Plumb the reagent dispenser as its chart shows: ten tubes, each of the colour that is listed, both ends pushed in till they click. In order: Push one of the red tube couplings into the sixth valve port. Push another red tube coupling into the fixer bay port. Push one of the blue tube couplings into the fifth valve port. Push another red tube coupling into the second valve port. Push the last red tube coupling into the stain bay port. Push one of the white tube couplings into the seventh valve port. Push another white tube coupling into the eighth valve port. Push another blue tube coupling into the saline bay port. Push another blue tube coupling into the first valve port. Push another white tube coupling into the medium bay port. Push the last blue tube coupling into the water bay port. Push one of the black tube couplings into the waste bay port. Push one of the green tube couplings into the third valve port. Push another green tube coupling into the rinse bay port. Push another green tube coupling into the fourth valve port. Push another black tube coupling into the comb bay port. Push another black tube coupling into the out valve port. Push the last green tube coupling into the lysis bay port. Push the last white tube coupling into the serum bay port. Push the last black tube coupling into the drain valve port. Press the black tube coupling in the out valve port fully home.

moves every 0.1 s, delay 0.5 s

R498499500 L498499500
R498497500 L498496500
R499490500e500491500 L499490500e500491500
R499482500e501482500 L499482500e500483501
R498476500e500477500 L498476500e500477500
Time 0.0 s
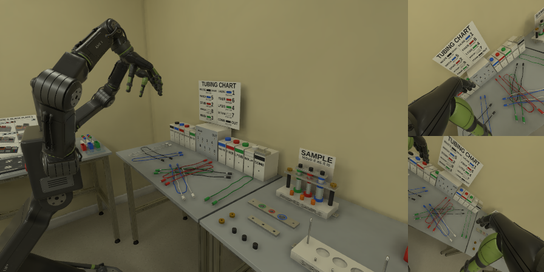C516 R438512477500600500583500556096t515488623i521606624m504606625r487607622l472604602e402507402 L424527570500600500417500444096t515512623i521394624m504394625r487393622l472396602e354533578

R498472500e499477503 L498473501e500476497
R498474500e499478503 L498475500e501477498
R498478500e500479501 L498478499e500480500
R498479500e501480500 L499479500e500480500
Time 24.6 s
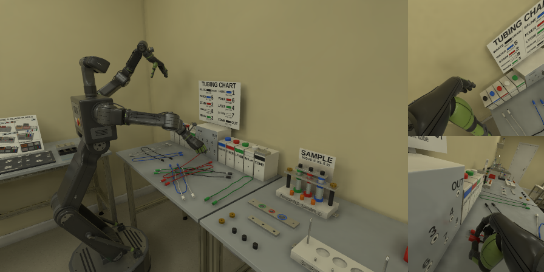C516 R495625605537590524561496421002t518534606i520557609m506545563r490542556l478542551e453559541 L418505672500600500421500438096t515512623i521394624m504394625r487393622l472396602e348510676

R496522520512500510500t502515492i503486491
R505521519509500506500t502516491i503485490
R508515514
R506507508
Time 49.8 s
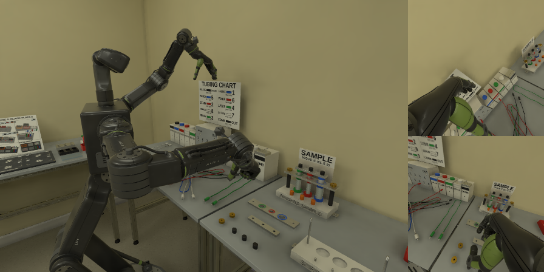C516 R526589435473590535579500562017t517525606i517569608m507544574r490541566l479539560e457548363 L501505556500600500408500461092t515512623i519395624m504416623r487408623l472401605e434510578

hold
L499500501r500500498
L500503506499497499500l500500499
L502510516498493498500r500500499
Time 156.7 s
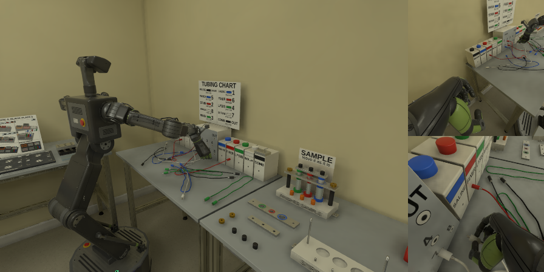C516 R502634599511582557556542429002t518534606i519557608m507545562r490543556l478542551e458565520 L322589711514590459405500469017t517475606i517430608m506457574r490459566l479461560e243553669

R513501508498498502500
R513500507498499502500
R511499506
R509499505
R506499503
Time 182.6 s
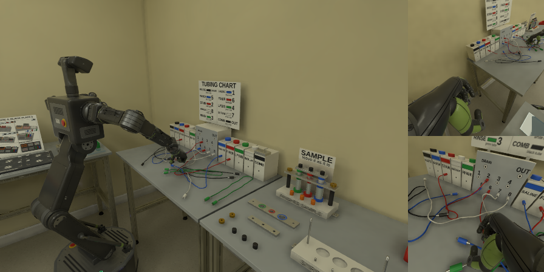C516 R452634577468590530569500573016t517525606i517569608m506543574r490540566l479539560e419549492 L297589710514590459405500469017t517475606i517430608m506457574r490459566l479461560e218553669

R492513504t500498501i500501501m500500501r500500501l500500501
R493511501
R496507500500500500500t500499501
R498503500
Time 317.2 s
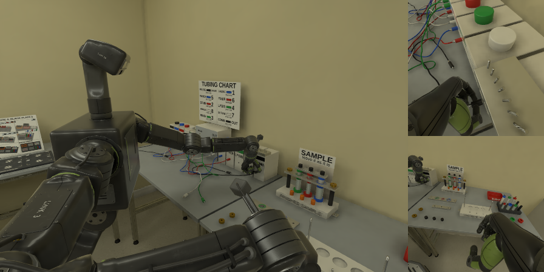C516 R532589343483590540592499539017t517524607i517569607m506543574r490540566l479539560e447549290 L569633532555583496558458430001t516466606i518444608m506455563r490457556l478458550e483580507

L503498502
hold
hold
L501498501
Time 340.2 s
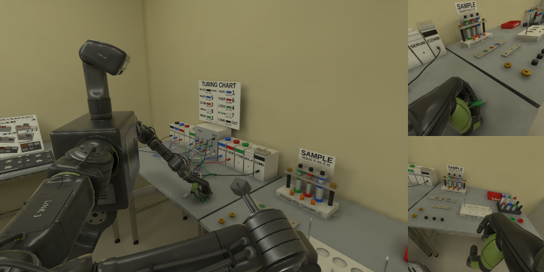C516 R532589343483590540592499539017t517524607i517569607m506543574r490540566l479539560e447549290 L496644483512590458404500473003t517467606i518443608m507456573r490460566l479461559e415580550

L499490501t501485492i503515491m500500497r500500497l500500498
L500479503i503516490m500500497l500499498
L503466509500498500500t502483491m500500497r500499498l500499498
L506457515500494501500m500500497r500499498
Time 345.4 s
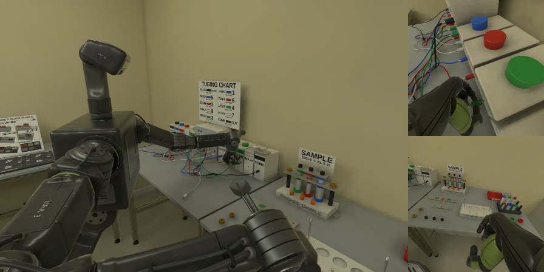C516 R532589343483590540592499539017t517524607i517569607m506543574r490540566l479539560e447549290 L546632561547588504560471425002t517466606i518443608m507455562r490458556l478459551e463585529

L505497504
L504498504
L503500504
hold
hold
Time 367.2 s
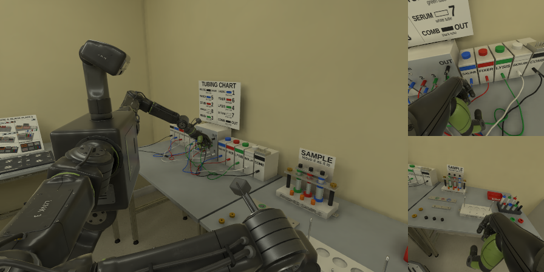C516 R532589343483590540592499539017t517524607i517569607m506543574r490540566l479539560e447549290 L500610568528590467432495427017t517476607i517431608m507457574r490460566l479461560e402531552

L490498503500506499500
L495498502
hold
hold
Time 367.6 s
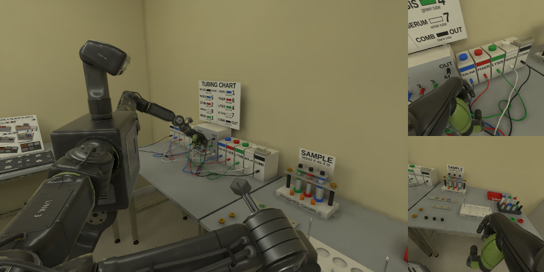C516 R532589344483590540592499539017t517524607i517569607m506543574r490540566l479539560e447549290 L493610572524590464417499444017t517476607i517431608m507457574r490460566l479461560e396536552

hold
hold
L500499499
L500499498
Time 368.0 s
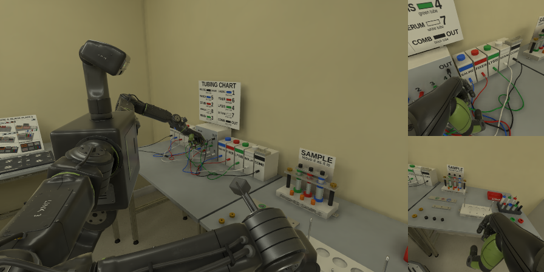C516 R532589344483590540592499539017t517524607i517569607m506543574r490540566l479539560e447549290 L489609573522590462413500450017t517476607i517431608m507457574r490460566l479461560e394537552

hold
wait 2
B500503502
B498511509
B495523519
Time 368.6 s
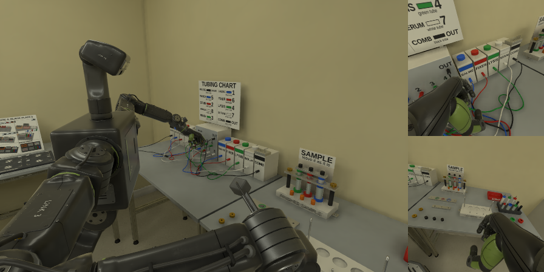C516 R532589344483590540592500539017t517524607i517569607m506543574r490540566l479539560e447549290 L489610573522590462413500450017t517476607i517431608m507457574r490460566l479461560e394537552

B493535530
L497502506 B491545538
B489551543
B489554545
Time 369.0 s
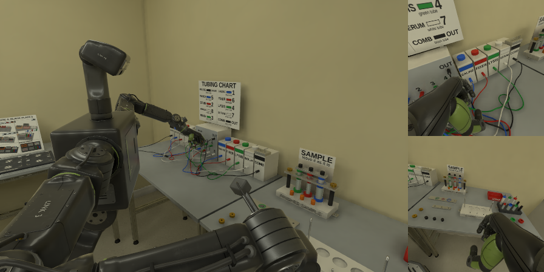C516 R532590345483590541592499540017t517524607i517569607m506543574r490540566l479539560e448549292 L488609574522590462414500449017t517476607i517431608m507457574r490460566l479461560e392537553

B489553545
B490548541
B491540535
B494531527
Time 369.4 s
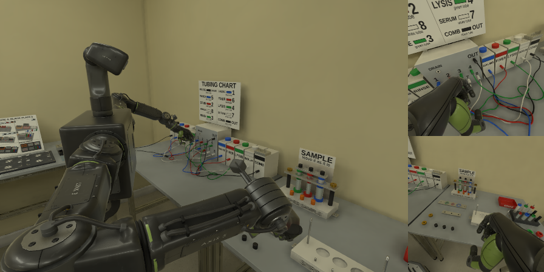C516 R533589377479590538587500550017t517524607i517569607m506543574r490540566l479539560e455549314 L464610600526590465420500440017t517476607i517431608m507457574r490460566l479461560e372537568

B496519517
hold
hold
hold
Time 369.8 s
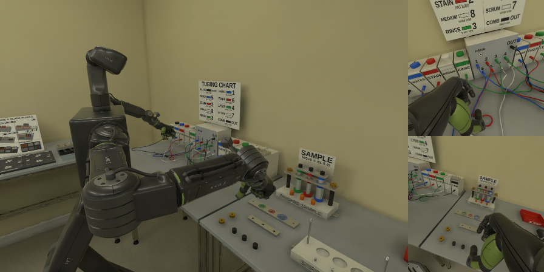C516 R528589416474590535579500561017t517524607i517569607m506543574r490540566l479539560e460549340 L430610627531590468428500430017t517476607i517431608m507457574r490460566l479461560e346537581

hold
hold
hold
hold
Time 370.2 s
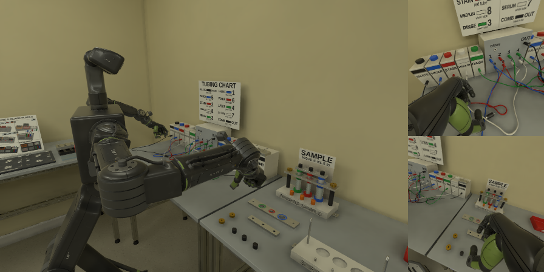C516 R528589420473590534578500562017t517524607i517569607m506543574r490540566l479539560e460549346 L426609629532590469430500429017t517476607i517431608m507457574r490460566l479461560e339537584

hold
hold
L499506500
L497515503
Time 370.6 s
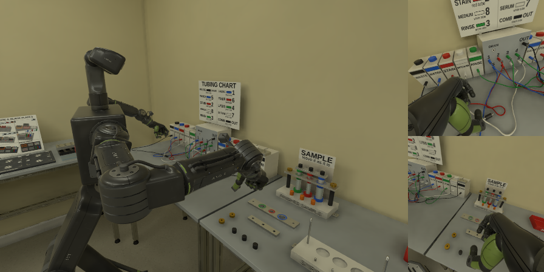C516 R528589420473590534578500562017t517524607i517569607m506543574r490540566l479539560e461549346 L426610629531590469430500429017t517476607i517431608m507457574r490460566l479461560e340537584

L497527506
L497535507
L500539503
L503537498
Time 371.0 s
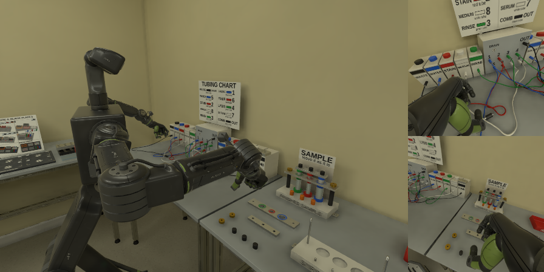C516 R528589420473590534578499562017t517524607i517569607m506543574r490540566l479539560e461549346 L426612630531590469430500429017t517476607i517431608m507457574r490460566l479461560e340538584

L505527495
L504516495501500501500
L501507496
hold
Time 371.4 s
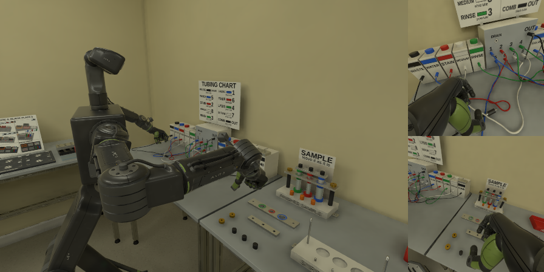C516 R528589420473590534578499562017t517524607i517569607m506543574r490540566l479539560e461549346 L425625632531590469430500429017t517476607i517431608m507457574r490460566l479461560e344544587

L499499499
hold
L501500499t501495500i501505500
L506504493500499499500
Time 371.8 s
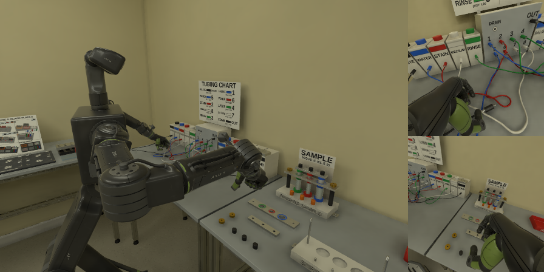C516 R528589420473590534578500562017t517524607i517569607m506543574r490540566l479539560e461549346 L427634630531590469430500429017t517476607i517431608m507457574r490460566l479461560e347548589

L511508487500497499500i500505500
L512509484500496500500t500498500i500502500
L511509485500496500500
L507512491t499502499i500502499
L503515496t500498498i501505498m500500498r500500498l500499498
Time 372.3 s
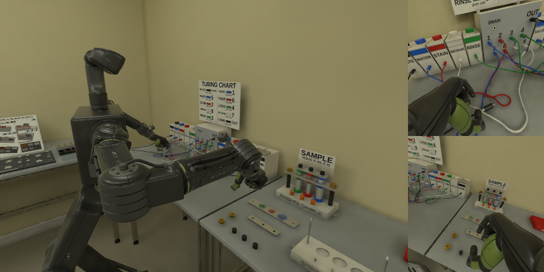C516 R528589420473590534578500562017t517524607i517569607m506543574r490540566l479539560e461549346 L427634630531590470430500429013t517473607i517433608m507457574r490460566l479461560e347548589

L500513499t500500499i500501500m499500500r500500501l500500499
L499509500t500496499i500503499m500500498r500500499l500500499
L498505501t500500501i499497501m500500501r500500501l500500501
L497502502
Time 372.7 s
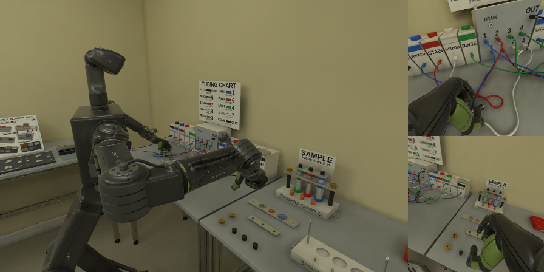C516 R528589420473590534578500562017t517524607i517569607m506543574r490540566l479539560e461549346 L432639624533590471433500425009t518470607i518436608m507457574r490460566l479461560e350550590

L496499502
L495499502t500501501r500500501
L496499502
Lt500501501r500500501
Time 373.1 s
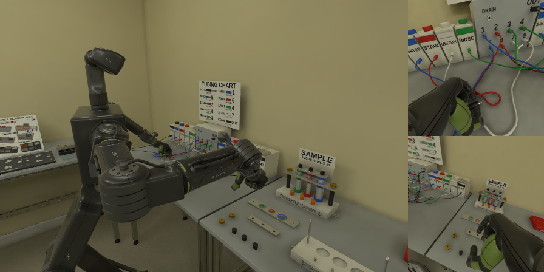C516 R528589420473590534578500562017t517524607i517569607m506543574r490540566l479539560e461549346 L433644623533590471434500425006t517469605i518439607m506457573r490460565l479461559e352552591

hold
hold
Lt500501500
hold
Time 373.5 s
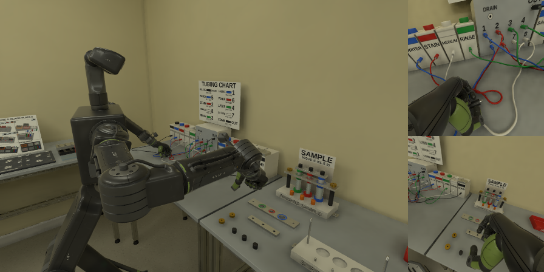C516 R528589420473590534578500562017t517524607i517569607m506543574r490540566l479539560e461549346 L431644625533590471434500425007t518469606i518436608m506457574r490460566l479461560e351552591

L499500500
L498500501
L497500502500500500500
L497499502
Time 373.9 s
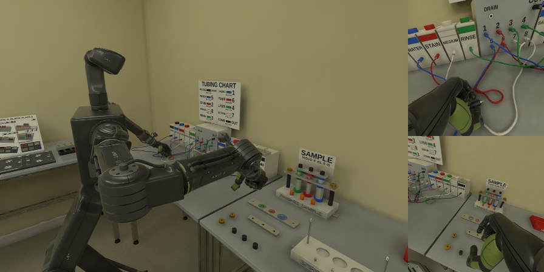C516 R528589420473590534578500562017t517524607i517569607m506543574r490540566l479539560e461549346 L431644625533590471434500425008t518469607i518436608m506457574r490460566l479461560e351552591

L497499501
Lr499500500
hold
hold
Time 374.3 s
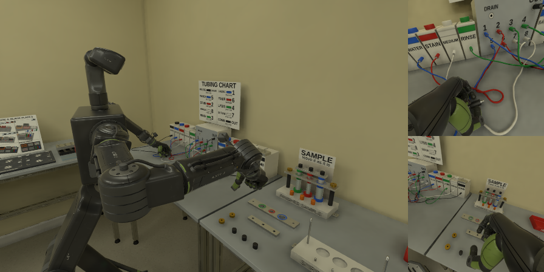C516 R528589420473590534578500562017t517524607i517569607m506543574r490540566l479539560e461549346 L431644625532590471434500425008t518470607i518436608m506457574r490460566l479461560e351552591

Li500501500
L500498499
L500495499
L498494500r501499500
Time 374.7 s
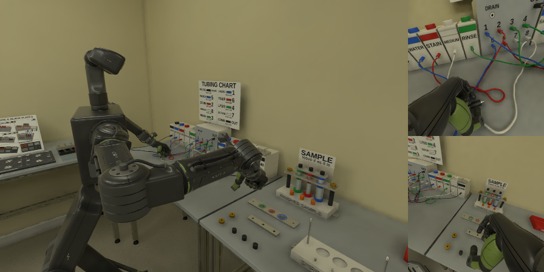C516 R528589420473590534578500562017t517524607i517569607m506543574r490540566l479539560e461549346 L430644625532590471434500425008t518470607i518436608m506457574r490460566l479461560e351552590

L495495502
L495498502
L497501501
L500503499t500499500r500501500
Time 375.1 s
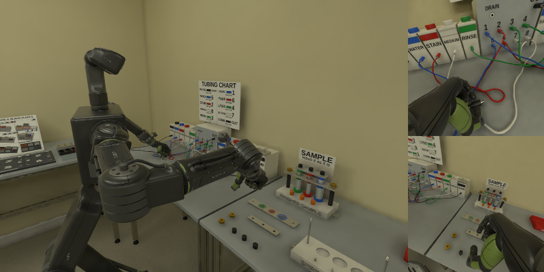C516 R528589420473590534578500562017t517524607i517569607m506543574r490540566l479539560e461549346 L430644625532590471434500425008t518470607i518437608m506457574r489460566l478461560e350551590

L501503499500500500500
L500502499
hold
Li500499500
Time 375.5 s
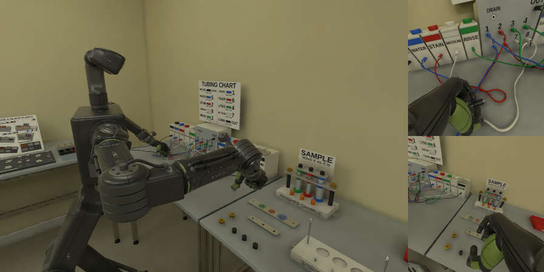C516 R528589420473590534578500562017t517524607i517569607m506543574r490540566l479539560e461549346 L428643626532590471434500425008t518470607i518437608m506457574r490459566l479461560e350551590

hold
Lr499500500
Li500500501
Lt499495500i500504501
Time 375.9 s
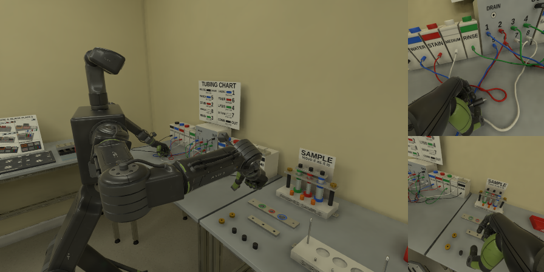C516 R528589420473590534578500562017t517524607i517569607m506543574r490540566l479539560e461549346 L429644626532590471434500425008t518469607i518437607m506457574r490460566l479461560e350551590

L501499499
L502499498t500496500i501505500r501500500
Li501506500
Lt500501498i500503498
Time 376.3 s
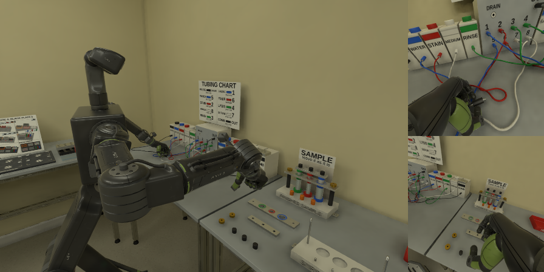C516 R528589420473590534578499562017t517524607i517569607m506543574r490540566l479539560e461549346 L428644626532590471434500425008t518469607i518437607m506457574r490460566l479461560e350551590

Lt501495496i501507496m500500498r500500498l500500498
Lt501490494i502510494m500500497r500500497l501500497
Lt501489495i502510495m500500497
L499498500m500500497r500500497l501499497
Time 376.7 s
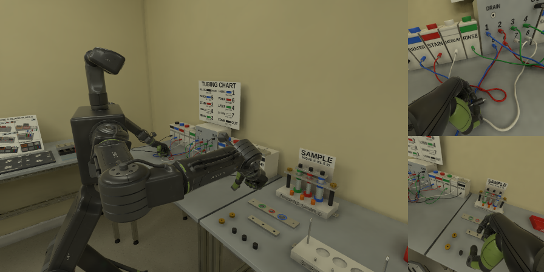C516 R528589420473590534578500562017t517524607i517569607m506543574r490540566l479539560e461549346 L429644626532590471434500425002t517466607i518440608m506457574r490460566l478461560e350552590

Lt500493497i501508496m500500497r500500497
Lt500495498i501505497m500500497r500500497l500500498
Lm500500497r500500497l500500498
Lm500500497l500500498
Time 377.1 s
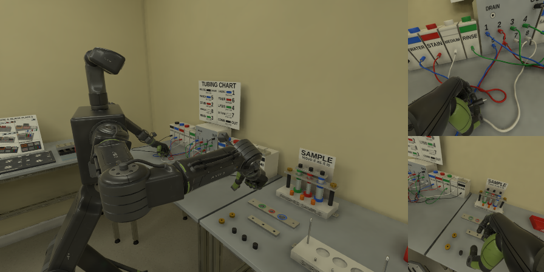C516 R528589420473590534578500562017t517524607i517569607m506543574r490540566l479539560e461549346 L429644626532590471434500425001t518466606i519442608m507457572r490460564l479461557e350552590

Lm500500497r500499497l500499498
hold
Lm500499498l500499498
Lm500499498r499499498
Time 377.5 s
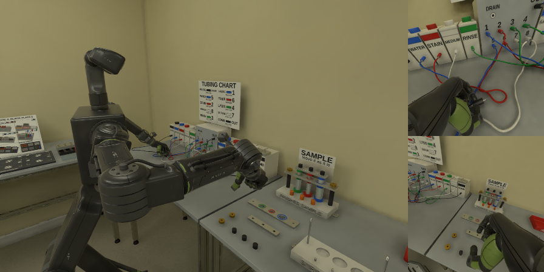C516 R528589420473590534578500562017t517524607i517569607m506543574r490540566l479539560e461549346 L429644626532590471434500425001t518466606i518442608m507457568r491460561l479460555e350551590

L501496498t500493497i501507497l500499499
L505491495499500499500i501508496m500499499r499499499
L510486490496500496500r500498499
L516481485494500493500t501492496
L520479482493500491500
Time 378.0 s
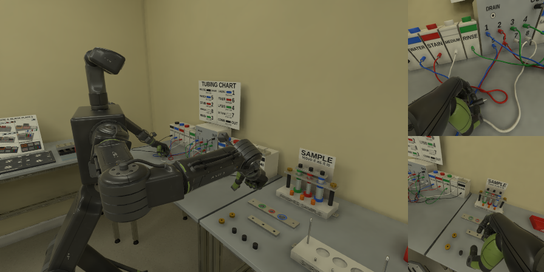C516 R528589420473590534578500562017t517524607i517569607m506543574r490540566l479539560e461549346 L429644626532590471434500425002t518466606i519442608m507456564r491459558l479459552e350551590

L522478481492500491500
L522478480493500492500
L521477481495499494500
L519476482496498496500
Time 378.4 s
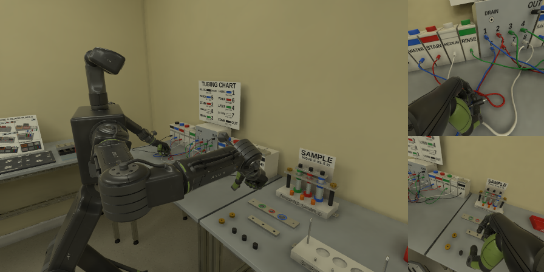C516 R528589420473590534578500562017t517524607i517569607m506543574r490540566l479539560e461549346 L432640623536588468434499425002t517466606i518442608m507455563r490457556l478458551e349550590

L517476483496498497500
L516477485496498499500i502509495e499494499
L513480488496497501500i502508496
L511483491496496502500
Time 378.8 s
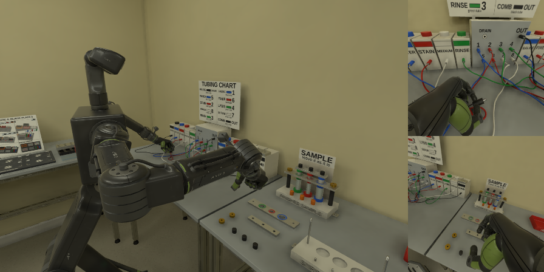C516 R528589420473590534578500562017t517524607i517569607m506543574r490540566l479539560e461549346 L442630614546579459434500425002t518465606i518442608m507455563r490457556l478458551e348550589

L510485493497495503500
L510486495497495503500
L512485495496492505500
L514482496496487507500
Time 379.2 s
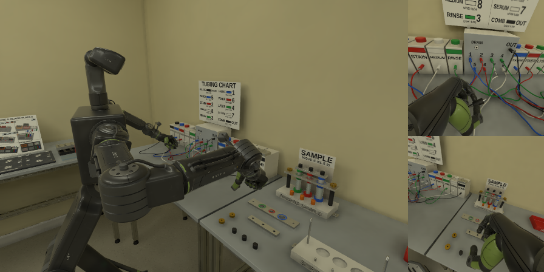C516 R528589420473590534578500562017t517524607i517569607m506543574r490540566l479539560e461549346 L450621607549575456436497423002t518465606i519442608m507455563r490457556l478458551e348547589

L515481499496483507500
L515481502495481507500t501491495i501510494
L514484505494481507500t501489494i501511493
L512488507494481507500t501487493i502512492
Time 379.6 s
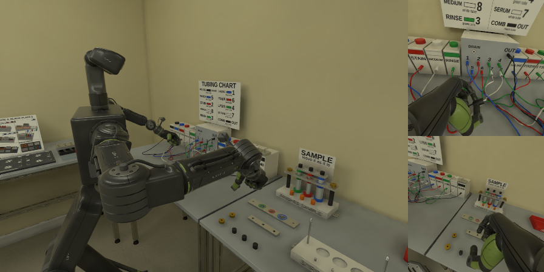C516 R528589420473590534578500562017t517524607i517569607m506543574r490540566l479539560e461549346 L454615605549575456442490419002t518465606i519442608m507455563r490457556l478458551e349546590

L511491509494480506500t501486493i503514492
L511492509494480505500t501487494i502512493
L510493510494480505500t501489495i502511494
L510493511494480504500t501488493i503513492e526520503
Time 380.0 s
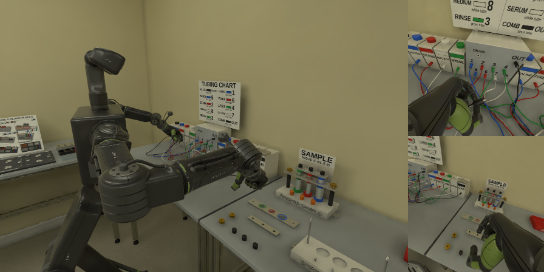C516 R528589420473590534578500562017t517524607i517569607m506543574r490540566l479539560e461549346 L461607605551578463466479408002t518465606i519443608m507455563r490457556l478458551e354551592

L510494512494480504500t501489494i502511493e528519502
L510497513494480504500t501488493i503513492e531513502
L512497515495480502500t501489494i502511493e532511501
L513500516496480502500t501491495i502510494
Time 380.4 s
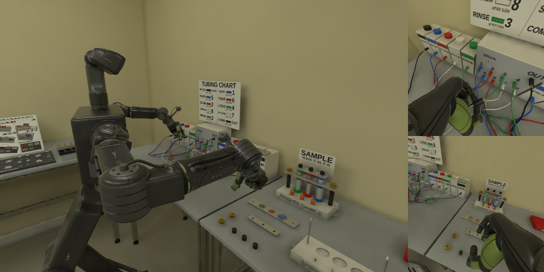C516 R528589420473590534578500562017t517524607i517569607m506543574r490540566l479539560e461549346 L466604609554579471496469405002t518465606i518442609m507455563r490457556l478458551e364558594

L513504517496480502500t501493496i502508495
L512508518497482502500
L510508516498486502500
L506505511500490501500
